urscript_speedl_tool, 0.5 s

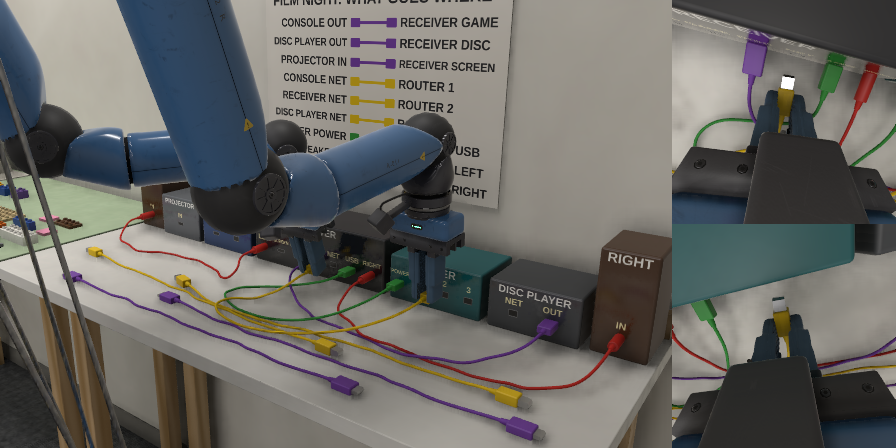R 134 372 896, 5 100 7, 76 0 -65, 15. L -39 380 1026, 18 94 29, 83 1 -56, 15. Base. Camera 426, 0 29 96, 100 0 0

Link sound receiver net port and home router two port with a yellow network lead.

speedl(in_tool([0.019, -0.002, 0.021, 0.00, 0.00, -0.10]), a=5) # right
rq_move(255) # right
speedl(in_tool([0.010, 0.005, 0.026, -0.05, -0.01, 0.08]), a=5) # left
rq_move(255) # left
set_base([0.000, 0.000, 0.000])
